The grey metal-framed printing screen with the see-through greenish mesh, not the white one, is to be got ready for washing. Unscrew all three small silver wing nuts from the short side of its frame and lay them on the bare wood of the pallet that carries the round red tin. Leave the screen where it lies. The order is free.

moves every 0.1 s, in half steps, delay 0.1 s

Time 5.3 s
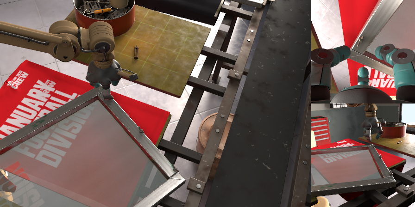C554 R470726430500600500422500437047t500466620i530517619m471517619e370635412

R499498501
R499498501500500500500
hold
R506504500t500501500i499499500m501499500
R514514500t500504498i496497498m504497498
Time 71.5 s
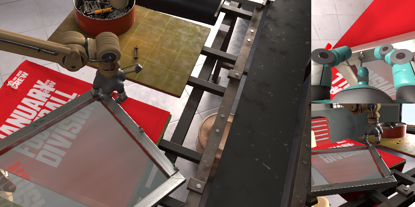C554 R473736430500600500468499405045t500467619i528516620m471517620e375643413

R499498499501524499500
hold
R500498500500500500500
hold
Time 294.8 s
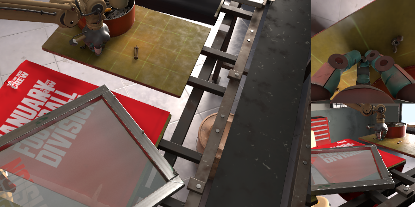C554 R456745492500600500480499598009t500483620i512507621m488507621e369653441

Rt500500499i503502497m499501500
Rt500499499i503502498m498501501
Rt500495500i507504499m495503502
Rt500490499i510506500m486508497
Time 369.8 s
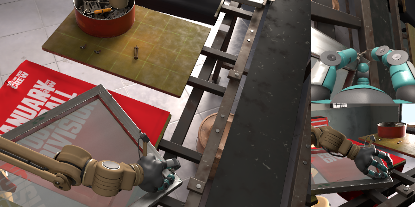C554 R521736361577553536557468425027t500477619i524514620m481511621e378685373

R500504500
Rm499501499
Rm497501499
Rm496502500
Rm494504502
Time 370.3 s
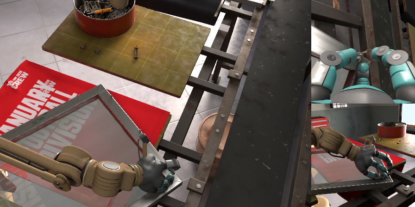C554 R521736361577553536557468425026t500477619i524514620m482510618e378685373

Rt500506500m492504504
Rt500511499
Rt500511499m494503504
Rt500511498m496502503
Rt500511497m497502503
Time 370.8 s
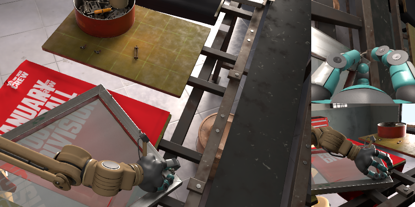C554 R521736361577553536558468425022t500485620i524514620m480511620e378685373

Rt500510496
Rt500512493m498501502
Rt500516488
Rt500516487m498501501
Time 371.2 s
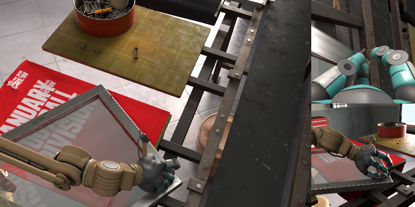C554 R521736361577553536558468425015t500496616i524514620m481511622e378685373

Rt500510491m498501499
Rt500500501m496503500
Rt500490508m493504500
Rt500489509
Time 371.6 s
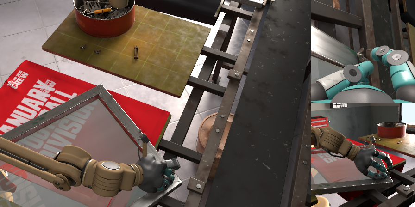C554 R521736361577553536557468425016t500507607i524514620m482510620e378685373

Rt500492506
Rt500491507m493504504
Rt500496503m495503504
Rt500499501m499501502
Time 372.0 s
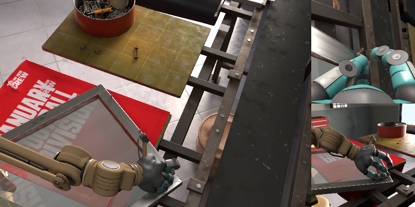C554 R521736361577553536557468425016t500496616i524514620m480512620e378685373

Rm501500501
Rt500496502m502499501
Rt500490504
Rt500490504
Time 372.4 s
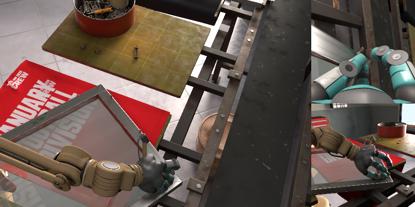C554 R521736361577553536557468425015t500494617i524514620m482510621e378685373

Rt500489503m498501501
Rt500489502m497502501
Rt500489501m495503500
Rt500489500m493504501
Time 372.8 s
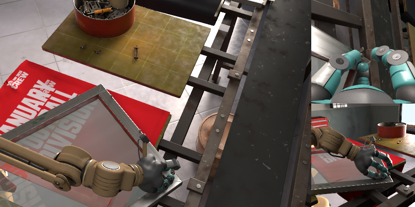C554 R521736361577553536557468425024t500481621i524514620m482510621e378685373

Rt500489499m493504501
R500502500t500488499m492505502
Rt500490499
Rm491505504
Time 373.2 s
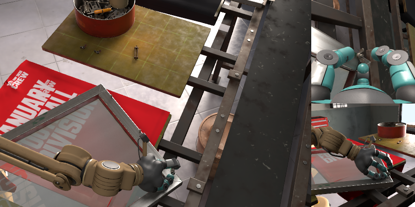C554 R521736361577553536557468425033t500468620i524514620m481511619e378685373

Rm493504504
Rm496502503
R500502497m498501503
R501486499m499500502
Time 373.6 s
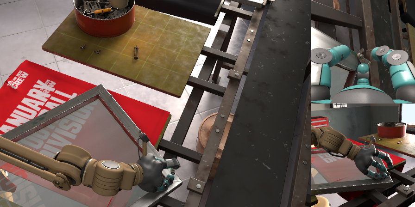C554 R521736361577553536557468425036t500464620i524514620m481511620e378685373

R501470499501502501500
R501470499503514500500
R501480499504530501500m501499499
R503492500506538503500
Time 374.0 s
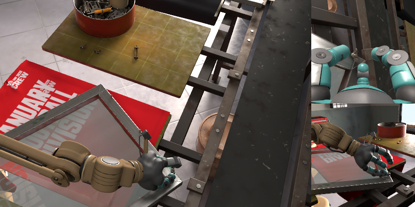C554 R521731361580553529550470419037t500464620i524514620m480512622e376679375

R504498499507540501500
R504502496506540500500
R504500496506540500500
R503500497506540500500
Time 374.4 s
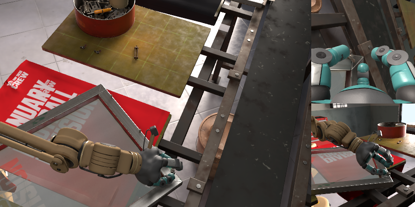C554 R522731360585553508525475406037t500463620i524514620m481511621e375674380

R503500497506542500500
R503500494506542500500
R503500494506540500500
R503502494506540500500
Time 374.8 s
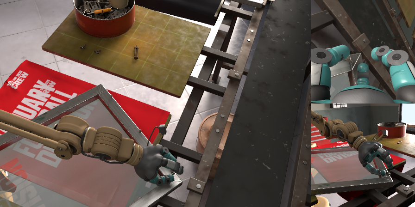C554 R523732359584553488500479402037t500463620i524514620m481511621e375673383

R504502493507540498500
R503504494506542497500
R501508493504540499500
R501514496501526499500
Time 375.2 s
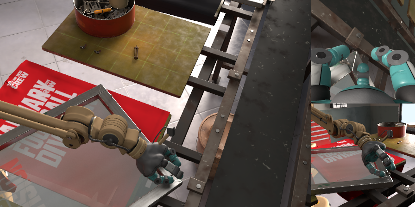C554 R523732357578553467472484405037t500463620i524514620m481511621e377675388

R500518497
R499514499500504500500
R500508500500500500500
R499506501500486500500
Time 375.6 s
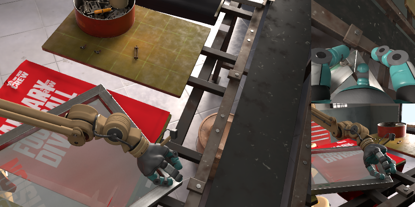C554 R524735357576553462464485408036t500463620i524514620m481511621e379679389

R496506501500470503500m500500499
R494504500499460501500m498501500
R494502497500458500500m496502501
R494502497500458500500m493504503
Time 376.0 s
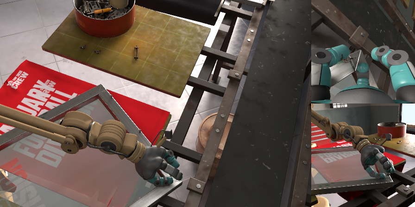C554 R523736358582553481488484402035t500463620i524514620m483510619e377675385

R494500497500458500500m491505504
R494500497500458500500t500501499m488507505
R496502496501458499500m487507506
R496502496501458499500t500502499m488507505
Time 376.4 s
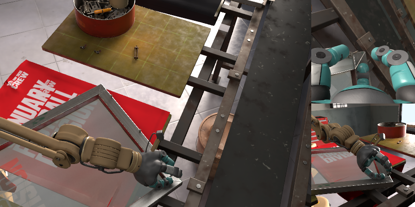C554 R522735358584553506517484403037t500463619i524514620m481511620e376676379

R496502496501460499500t500503499
R499504496501474499500t500502500
R500504497500488500500t500500501m491505504
R501504499500496500500t500499501
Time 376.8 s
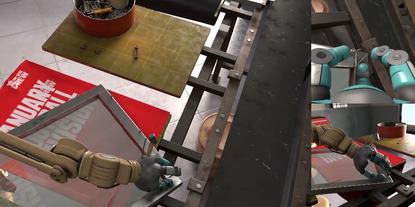C554 R521735358582553521534484407036t500465619i524514620m480512621e376679375

Rm493504503
Rt500506500m493504500
Rt500511502
Rt500511502m501500499
Rt500511501
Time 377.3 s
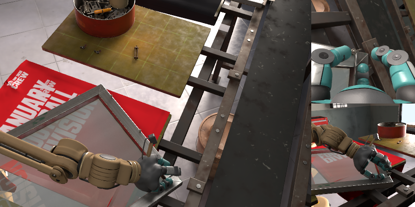C554 R521735358582553522535484408033t500469621i524514620m480511620e376679375

Rt500511500m503498501
Rt500511499m503498500
Rt500511498m502499501
Rt500511497m499500502
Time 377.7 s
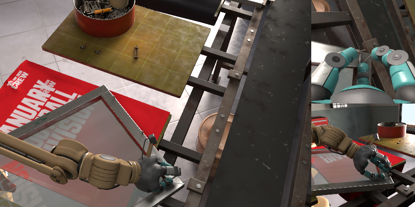C554 R521735358582553522535484408025t500479623i524514620m483510620e376679375

Rt500510496m496502502
Rt500513493m494504502
Rt500516490m493504501
Rt500515490m493504501
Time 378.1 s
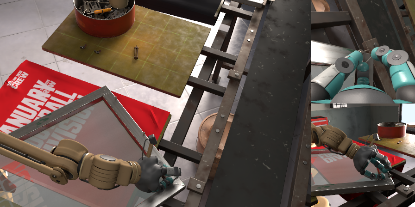C554 R521736358582553522535484408017t500491619i524514620m482510621e376679375

Rt500506497m493504501
Rt500494504m493504500
Rt500490505
Rt500490505m493504500
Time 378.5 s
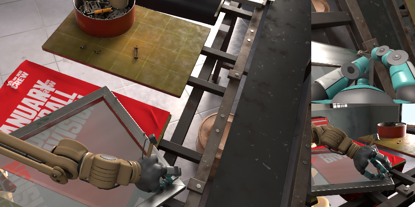C554 R521735358582553522535484408012t500498614i524514620m482510618e376679375

Rt500490504m493504500
Rt500489503m493504500
Rt500489502m492505501
Rt500489501m490506504
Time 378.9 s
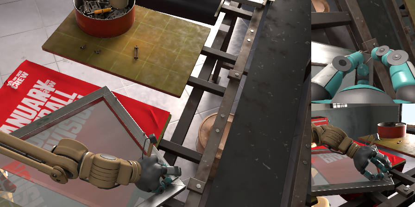C554 R521735358582553522535484408020t500488619i524514620m481511615e376679375

Rt500489500m487507506
Rt500489499
Rt500486500
Rt500488501m489506505
